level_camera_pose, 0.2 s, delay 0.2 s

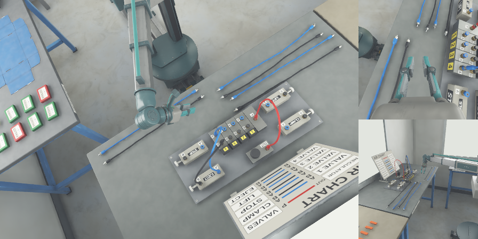R -142 985 381, 58 71 39, 71 -21 -67, 21. Base. Camera 1066, -18 93 32, 98 19 0
R464746345558571539571479433021 B500500500

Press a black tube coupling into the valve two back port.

R462751356567559545557498418021
